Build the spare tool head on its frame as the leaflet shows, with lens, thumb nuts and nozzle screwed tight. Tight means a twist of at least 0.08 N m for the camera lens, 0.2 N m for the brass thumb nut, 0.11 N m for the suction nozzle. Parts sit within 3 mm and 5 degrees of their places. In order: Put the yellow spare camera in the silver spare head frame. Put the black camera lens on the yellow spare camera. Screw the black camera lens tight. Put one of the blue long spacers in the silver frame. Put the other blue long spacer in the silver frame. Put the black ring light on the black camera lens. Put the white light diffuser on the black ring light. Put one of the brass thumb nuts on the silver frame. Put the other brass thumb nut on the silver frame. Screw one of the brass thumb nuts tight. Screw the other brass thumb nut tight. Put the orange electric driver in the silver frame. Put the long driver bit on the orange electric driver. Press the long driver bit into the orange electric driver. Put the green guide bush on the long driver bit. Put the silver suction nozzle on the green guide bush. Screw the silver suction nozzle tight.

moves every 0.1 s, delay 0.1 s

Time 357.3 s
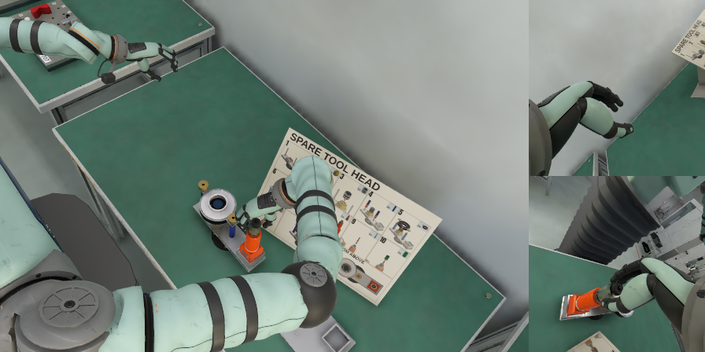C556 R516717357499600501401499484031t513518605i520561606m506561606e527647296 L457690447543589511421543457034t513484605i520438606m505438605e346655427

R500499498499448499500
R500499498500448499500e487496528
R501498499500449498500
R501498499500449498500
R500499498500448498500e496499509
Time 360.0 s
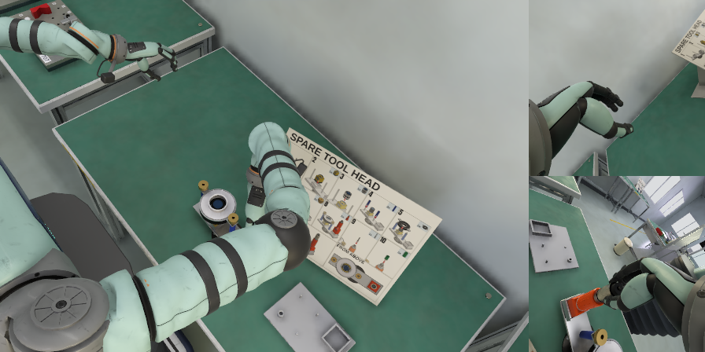C556 R516716357501600500460500408020t512523605i520556605m505555605e520645313 L457690447543589511421544457034t513484605i520438606m505438605e346655427

R500498498501554501500
R500499498501554500500
R500499498500555500500
R499499499501555501500e514499458
R499499499501554501500
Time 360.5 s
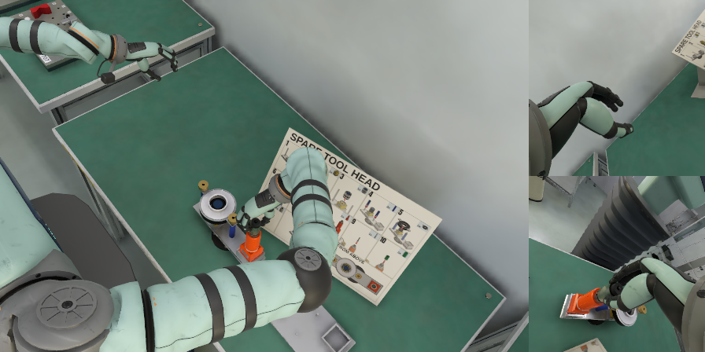C556 R516716357501600499401501487020t512523605i520556605m505555605e527646299 L457690446543589511421544457034t513484605i520438606m505438605e346655427

R500498498501554500500
R500499498501554500500e507491456
R500499498501554500500
R501499499501553499500e505470480
R500499499501546499500
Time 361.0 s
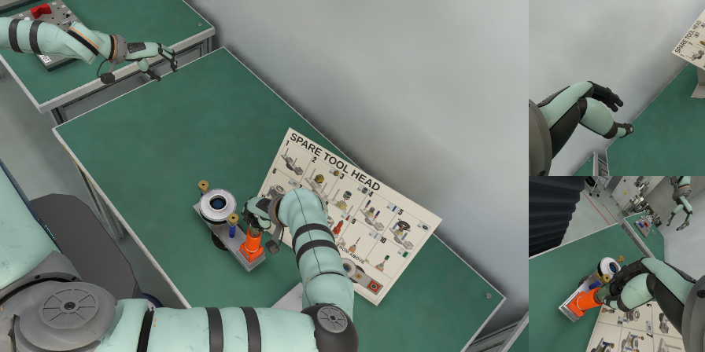C556 R516717357501600498438502579020t512523605i520556605m505555605e532641277 L457690446543589511421544457034t513484605i520438606m505438605e346655427

R498499498502534500500
R497499498501527501500e500493497
R497499499501525502500e499525479
R500499498501529500500e496541476
R501499497500540499500
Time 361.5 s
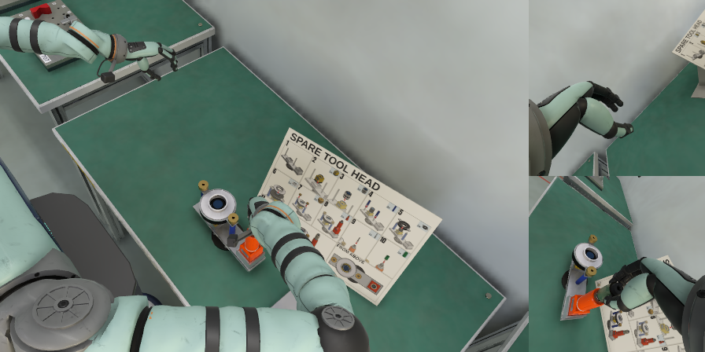C556 R516717357499600499495501600020t512523605i520555605m505555605e533633274 L457690447543589511421543457034t513484605i520438606m505438605e346654427

R502499498500551499500
R501499500501555499500
R500498500501555499500
R500499500500555499500e490529533
R500499499499552499500
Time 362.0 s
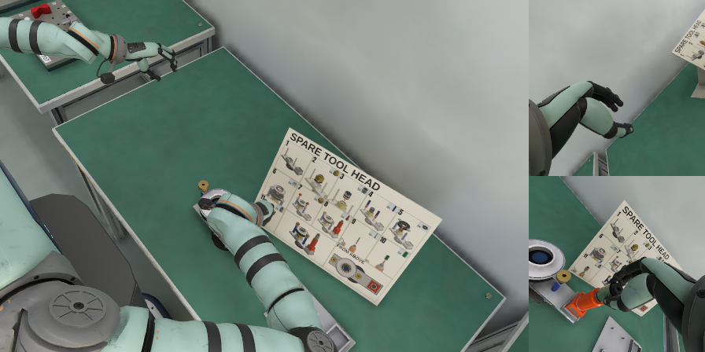C556 R516717357498600500579501562020t512523605i520556605m505555606e529654273 L457690446543589511421544457034t513484605i520438606m505438605e346655427

R499498498499544498500
R498499498499532499500t503512497i499494498
R499499498499516499500
hold
hold
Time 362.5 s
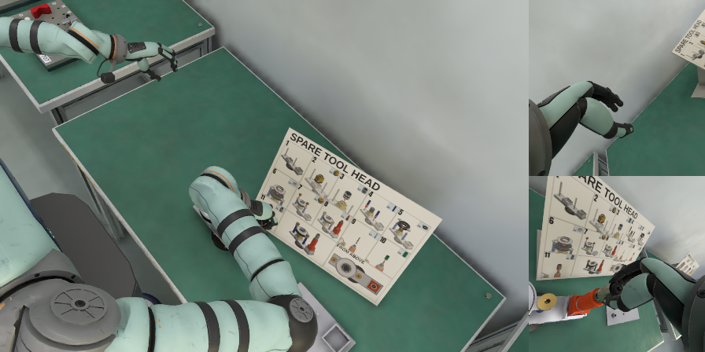C556 R516717357500600500600500508020t513523605i520555605m505555606e524662287 L457690447543589511421544457034t513484605i520438606m505438605e346655427

hold
R499498499500499500500t501508498i499496499m500496499
R499498499500497500500t500502500i500499500m500499500
R500498499500491500500t500499500i500501500m500501500
R500498498500484500500t500499500i500501500m500502500
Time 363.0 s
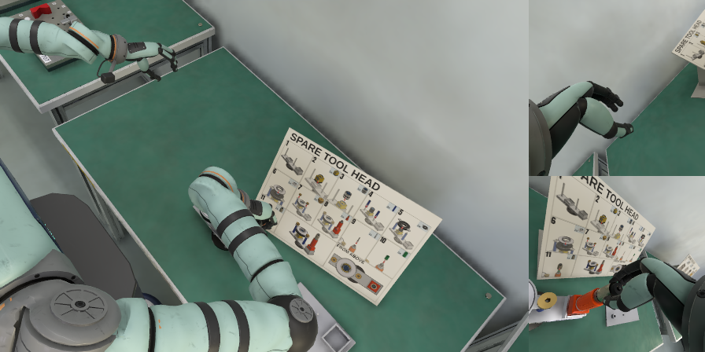C556 R516717357500600500599500512021t513522605i520556605m505556606e524662287 L457690447543589511421544457034t513484605i520438606m505438605e346655427

R499499497500474500500t500498500i500502500m500502500e508489481
R500499498500465500500t500498500i500503500m500503500
R501499499500456501500t500496500i500504500m500504500
R500498499500451501500i500502500
R499498498501449501500t500498500e508470473
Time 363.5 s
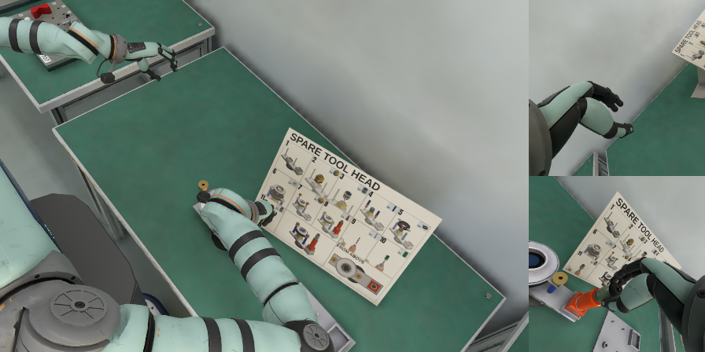C556 R516717357500600499573501568029t513519605i520560605m505560606e528656276 L457690446543589511421544457034t513484605i520438606m505438605e346655427

R499498498501448501500
R499498499500448501500
R499499499500450502500i500501500m500500499e508454515
R500497500501460502500t500501499e506451527
R504496501502470500500e502470523
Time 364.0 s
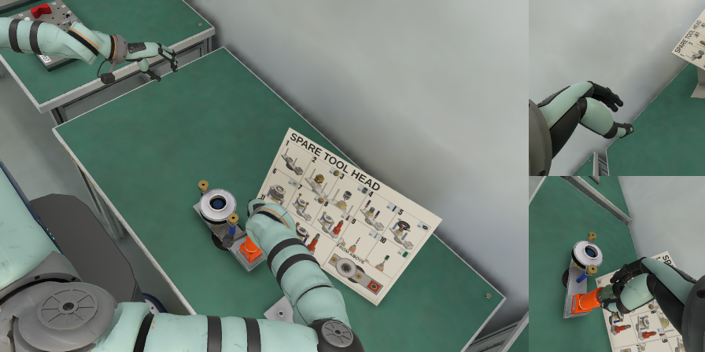C556 R515717356500600498488502599031t513517605i520560605m505561605e533637272 L457690446543589511421544457034t513484605i520438606m505438605e346655427

R503497501501474500500e500502505
R500497500500473500500
R498499497500463500500
R499497498500453501500
R499499499500449501500
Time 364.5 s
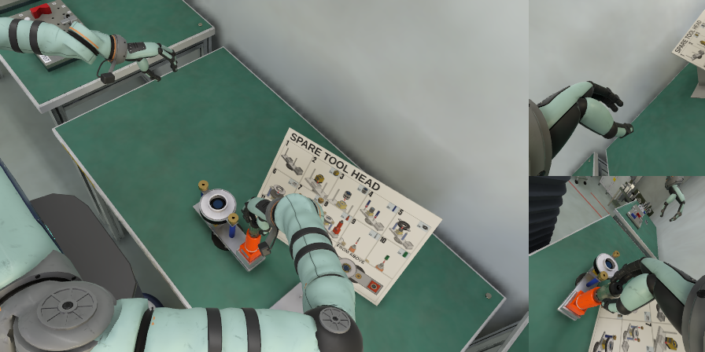C556 R516717356501600499433501574030t513518604i520561605m505561605e532638276 L457690446543589511421544457034t513484605i520438606m505438605e346655427

R499499500500448501500
R499499501500448500500e492507544
R499499500499449499500
R499499499499449499500
R499498499499448499500
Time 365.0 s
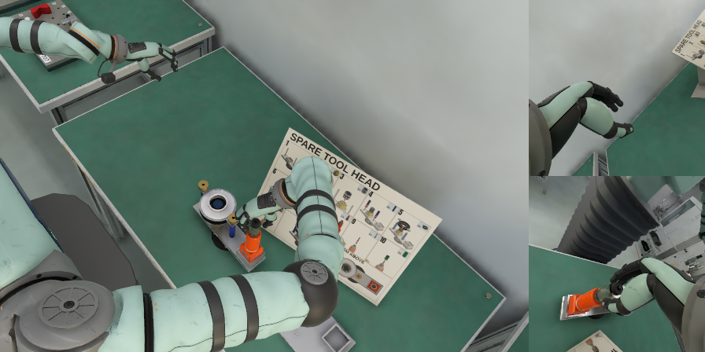C556 R516717357499600501401499486030t513518604i520561605m505561605e528646294 L457690447543589511421543457034t513484605i520438606m505438605e346655427

R499498498500448498500e485497539
R500499498500449498500
R501499499499448498500
R500499499499448498500
R500498499500448498500e495497511
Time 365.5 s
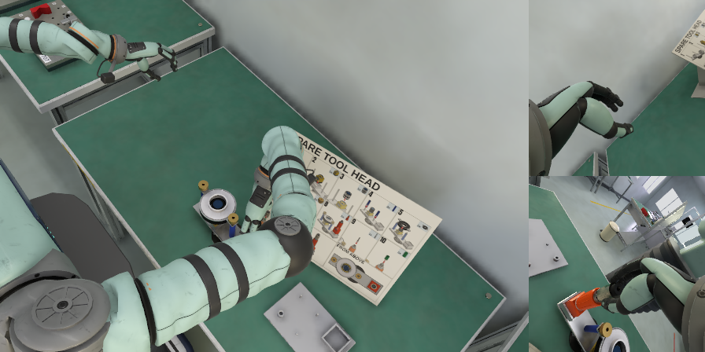C556 R516716357499600500456500410030t513518604i520561605m505561605e521646311 L457690447543589511421544457034t513484605i520438606m505438605e346654427

R501498498500450498500
R500499498500458498500
R500498499500468499500
R500499499500482499500
hold
